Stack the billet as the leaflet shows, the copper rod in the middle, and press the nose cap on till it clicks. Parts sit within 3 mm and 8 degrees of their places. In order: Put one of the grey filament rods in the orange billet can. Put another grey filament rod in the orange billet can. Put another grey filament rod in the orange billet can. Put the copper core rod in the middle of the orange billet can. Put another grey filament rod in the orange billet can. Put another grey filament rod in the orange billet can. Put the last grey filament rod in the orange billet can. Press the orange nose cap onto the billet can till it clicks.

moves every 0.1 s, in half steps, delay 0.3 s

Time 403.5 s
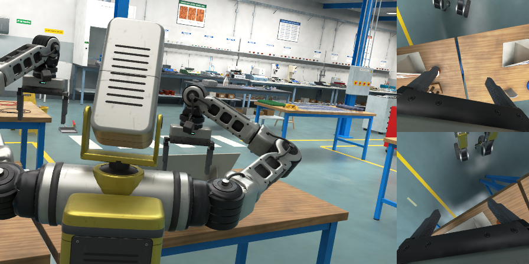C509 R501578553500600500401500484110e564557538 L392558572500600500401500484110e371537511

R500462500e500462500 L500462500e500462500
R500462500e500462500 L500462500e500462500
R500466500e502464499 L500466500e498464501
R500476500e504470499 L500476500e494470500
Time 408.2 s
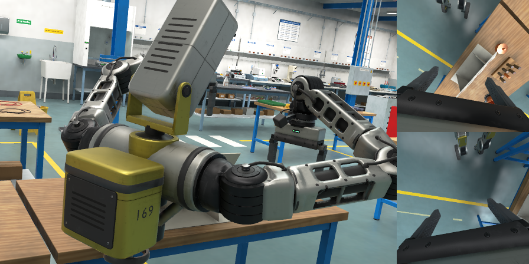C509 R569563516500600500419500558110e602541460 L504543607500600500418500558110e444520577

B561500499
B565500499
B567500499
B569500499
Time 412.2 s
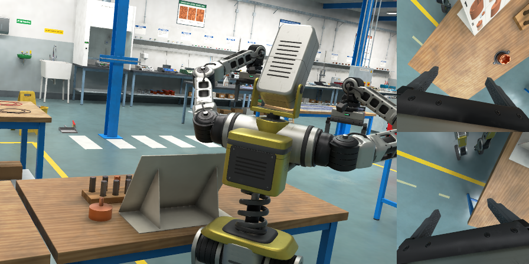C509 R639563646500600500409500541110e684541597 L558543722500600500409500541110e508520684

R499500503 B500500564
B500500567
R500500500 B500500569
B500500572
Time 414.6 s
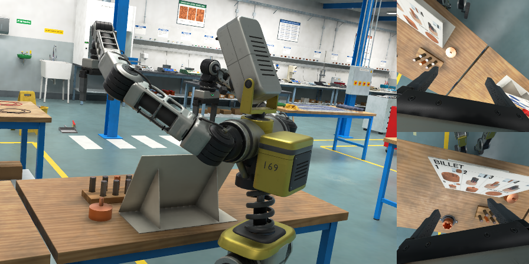C509 R510563672500600500445500416110e567541708 L423543603500600500445500416110e452521549

B500500567
B500500563
B500500560
B500500557
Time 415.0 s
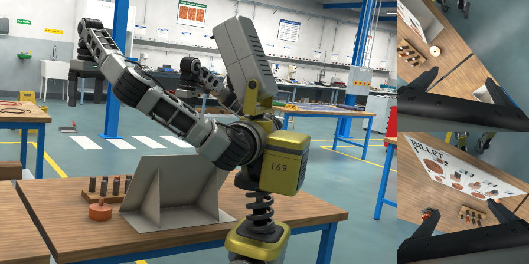C509 R492563659500600500465500406110e539541707 L422543572500600500465500406110e463521526

B500500553
B500500548
L501500502 B500500544
B500500540
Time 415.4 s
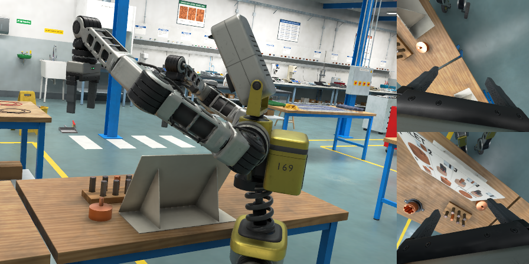C509 R479563644500600500484500401110e512540699 L427543545500600500485500401110e478521505

B500500536
B500500531
R501500502 B500500526
L499500503 B500500521
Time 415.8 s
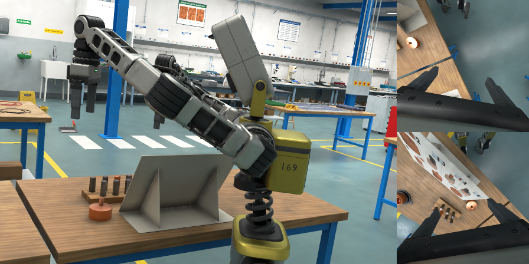C509 R473563634500600500496500400110e501540693 L432543530500600500496500400110e486521498

B500500516
B500500511
B500500507
hold
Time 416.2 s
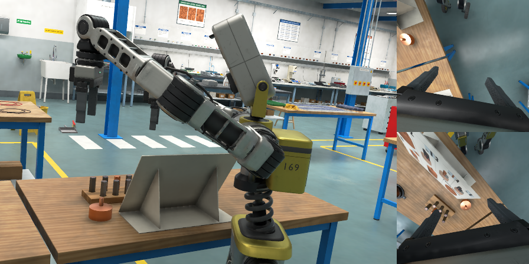C509 R469563627500600500503500400110e492541688 L437543521500600500503500400110e494521492

hold
hold
R496510514500502500460e513498513
R489520531501506502460e528496529
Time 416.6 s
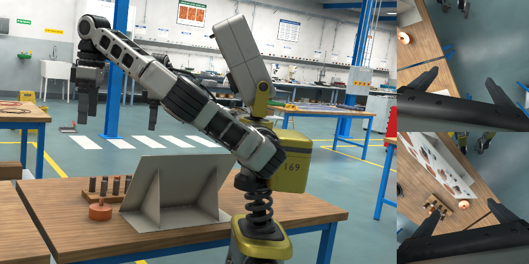C509 R468563626500600500505500400110e490541687 L438543519500600500505500400110e496521491

R482534554501512504460e546496544
R476546575501518504460e560500554
R472552587502522506464e559518552
R471554590503524508500e555530545
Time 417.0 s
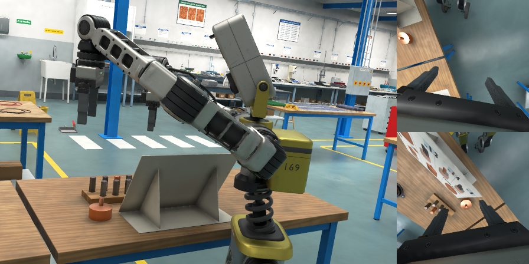C509 R467566631499600500502500400066e493540690 L438543519500600500505500400110e496521491

R471558590503526508500e553534539
R471558590503526508500e551530534
R473558591503528508500
R475558590503530508500
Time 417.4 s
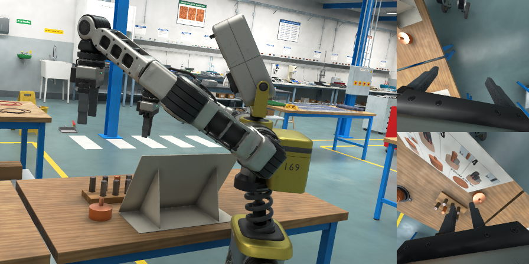C509 R461578649495600502484501401030e505544701 L438543519500600500505500400110e496521491

R473558591505530509500
R471558590505528509500
R473556589503528508500
R476558588503528508500
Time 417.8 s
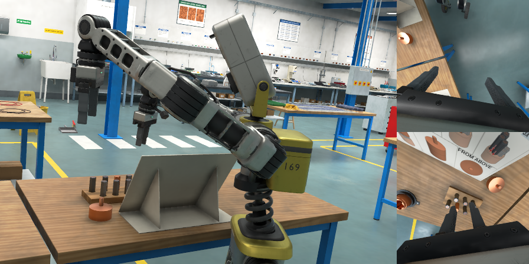C509 R455591669490599505463502407030e516550707 L438543519500600500505500400110e496520491

R479562583503524508500
R478568575503522508500
R483572556502518506500
R489570535501514504500
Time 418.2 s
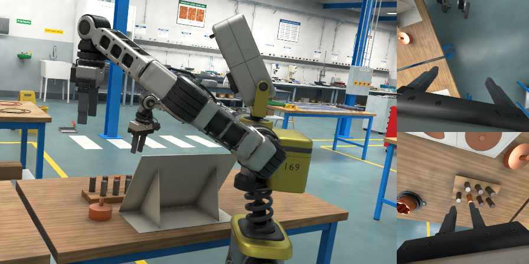C509 R449604689487599510445501417030e523554710 L438543519500600500505500400110e496520491

R492554515501508504500
R497532505
R500514500
R500504500
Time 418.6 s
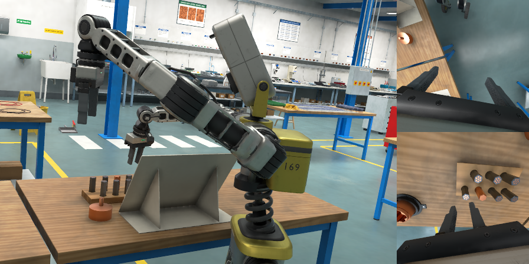C509 R446619700485598513435500424030e524556710 L438543519500600500505500400110e496520491

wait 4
R499500498
hold
hold
hold
R495512497
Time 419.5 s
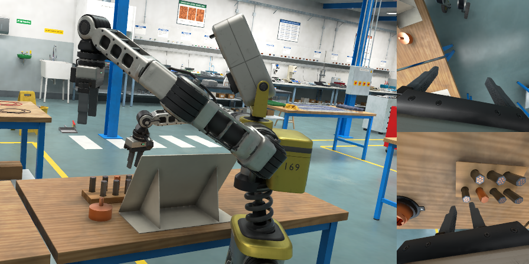C509 R446622700484598513434500425030e524557710 L438543519500600500505500400110e496520491

R490526495
R487538494
R487542494
R491534497
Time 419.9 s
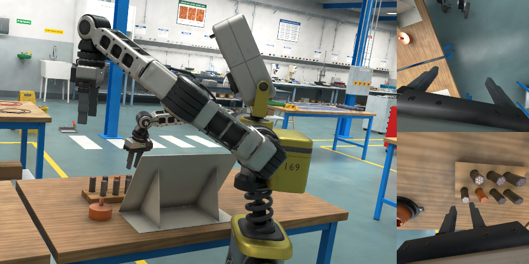C509 R445624700484598513434500425030e523557710 L438543519500600500505500400110e496520491

R495522497
hold
R500504500
hold
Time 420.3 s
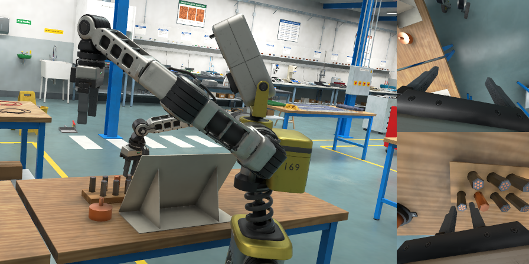C509 R442632699484598513434500424030e519559708 L438543519500600500505500400110e496520491

R500500500
R500498500500500500470
hold
hold
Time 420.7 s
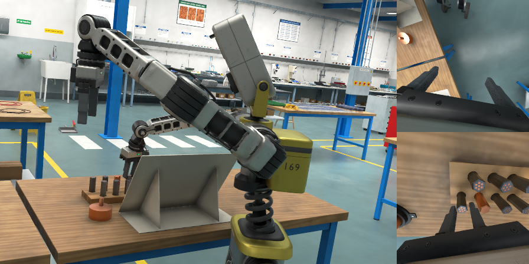C509 R442633699484598513434500425030e519560708 L438543519500600500505500400110e496520491

hold
R500496500
R500476500
R501450502
R511428515500502500500
R526420535500504500500
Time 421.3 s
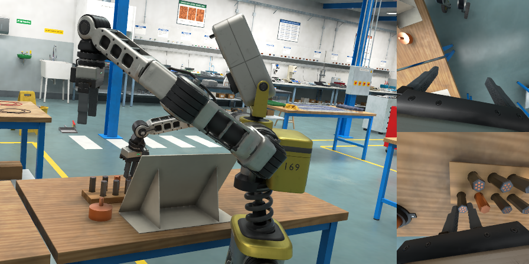C509 R443633699484598513434500425022e519560708 L438543519500600500505500400110e496520491

R542438558500506500500
R555464577500510500500
R562482585500514500500
R562492587500516500500
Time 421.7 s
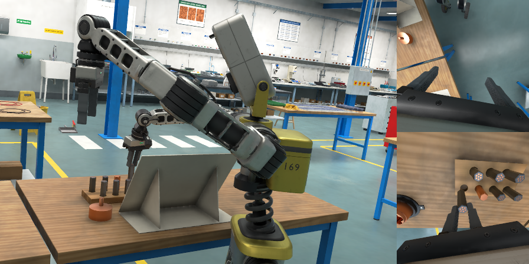C509 R445619703484598514433500425022e524557710 L437543519500600500505500400110e496520491

R562496587502516499500
R562496587502516499500
R564498586500516500500e547502503
R565498588500516500500e542504501
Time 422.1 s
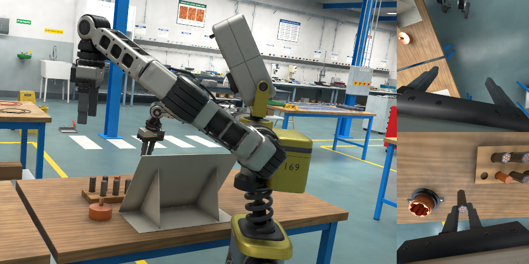C509 R458614720486598515427499432022e538556713 L438543519500600500505500400110e496520491

R562498587502514499500e536502501
R558498580500512500500e527500499
R550504570500510500500e519500500
R543506560e513500500
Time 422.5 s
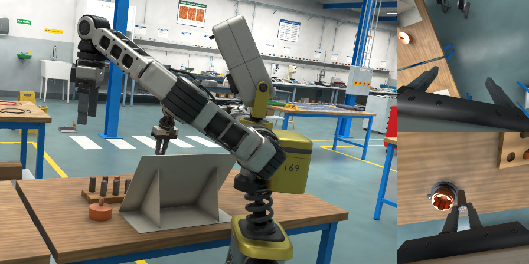C509 R472614740488598516419500442022e549556713 L438544519500600500505500400110e496521491

R530504541502502499500e507500502
R518500523e504500501
R508496510e502500499
Re500500500
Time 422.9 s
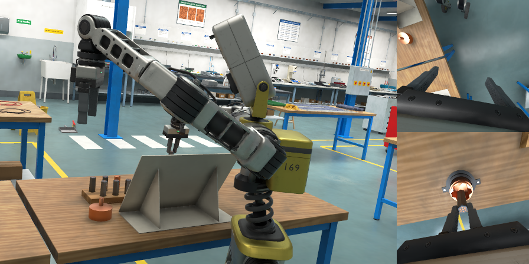C509 R483615756489598517415500447022e553555713 L438543519500600500505500400110e496521491

R500498500
hold
hold
R501502497499500503500
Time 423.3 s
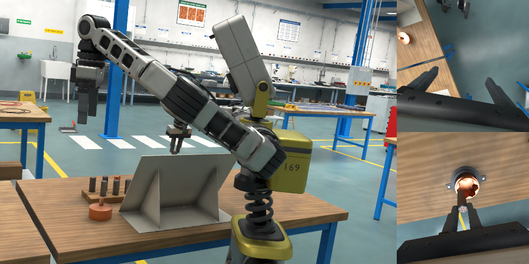C509 R486615759489598518415500448022e554556713 L438543519500600500505500400110e496521491

R503508497497500505500
R504518499
R502526499
R500536500
R500546500
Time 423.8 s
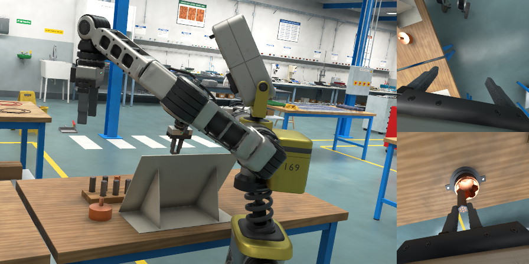C509 R486617759487598517415498448022e555556713 L438543519500600500505500400110e496521491

R502544499
R503536501
R500524500
R500514500
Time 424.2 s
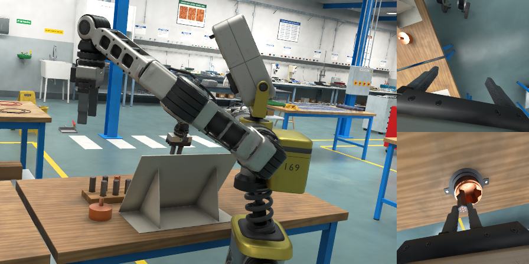C509 R486626759487598517415498448022e553556713 L438543519500600500505500400110e496521491

hold
hold
hold
R502500499500500500515
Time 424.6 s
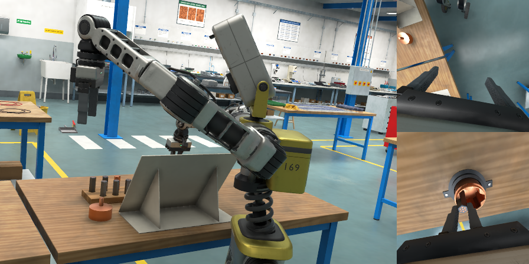C509 R486631759487598517415498448022e552556713 L438543519500600500505500400110e496521491

R502500499500500500508
hold
hold
R500494500
R500478500
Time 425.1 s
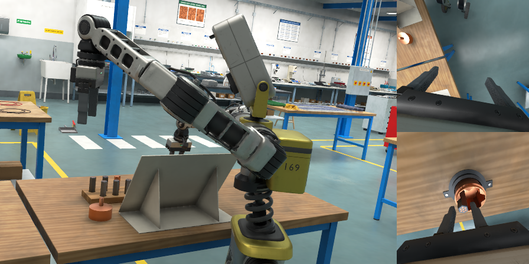C509 R487631759487598517415498448030e552556713 L438543519500600500505500400110e496521491

R494460489
R484444470499498498500e511502501
R470450447497498497500e502504499
R459476427494498496500e490500501
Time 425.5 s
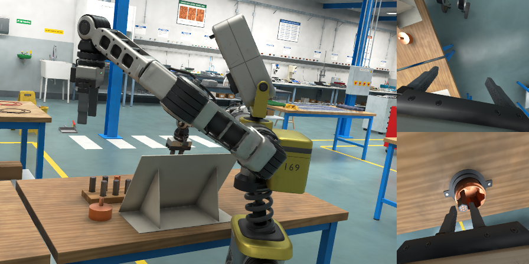C509 R487629759487598517415498448030e553556713 L438543519500600500505500400110e496521491

R451498415494496496500e475498502
R448506412494494496500e467500502
R447508410494494494500e458502501
R446508408494494494500
